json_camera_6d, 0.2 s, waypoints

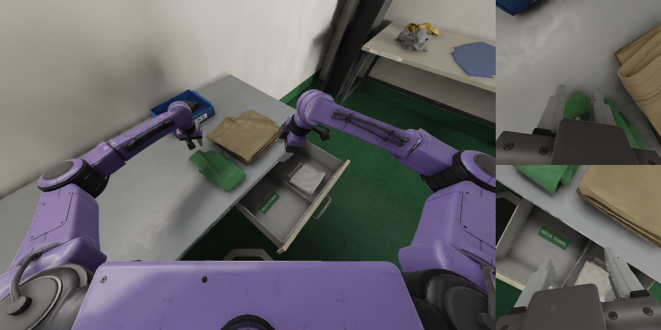R 122 -58 609, -25 44 86, 1 -89 46, 70. L -244 -103 776, -3 36 93, 99 -11 8, 35. Base. Head 0 57. Camera 1453, 0 -54 -84
{"right": {"position": [0.122, -0.058, 0.609], "rotation": [-0.969, -0.121, -0.214, 0.010, -0.888, 0.459], "gripper": 0.070}, "left": {"position": [-0.244, -0.103, 0.776], "rotation": [-0.134, -0.928, 0.348, 0.991, -0.114, 0.077], "gripper": 0.035}, "base": [0.000, 0.000, 0.000], "head": [0.000, 1.000]}

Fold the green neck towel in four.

{"right": {"position": [0.122, -0.058, 0.609], "rotation": [-0.969, -0.122, -0.214, 0.010, -0.888, 0.459], "gripper": 0.070}, "left": {"position": [-0.241, -0.086, 0.793], "rotation": [-0.193, -0.919, 0.344, 0.980, -0.165, 0.109], "gripper": 0.034}, "base": [0.000, 0.000, 0.001], "head": [0.001, 1.000]}
